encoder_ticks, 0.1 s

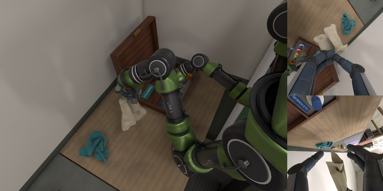R joints 15 -19 122 40 -65 -156, 421 -128 183, 13 80 -58, -93 30 21, 59, tips 0 -38 145, 12 38 146, -12 38 146. L joints -30 14 136 -42 -105 -140, 496 83 386, 32 -6 -95, 79 56 23, 0, tips 0 3 145, 12 -9 146, -12 -10 145. Torso joints 736. Base. Camera 190 446 983, 33 -52 -79, -87 -50 -3
2214,1828,3435,2503,1311,275,59,0,-38,145,12,38,146,-12,38,146,1711,2207,3599,1572,858,459,0,0,3,145,12,-9,146,-12,-10,145,736,0,0,2048

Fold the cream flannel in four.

2217,1825,3442,2499,1321,260,51,0,-33,144,12,33,146,-12,33,146,1737,2207,3601,1660,864,425,0,0,-2,142,12,-3,144,-12,-8,145,736,0,0,2048
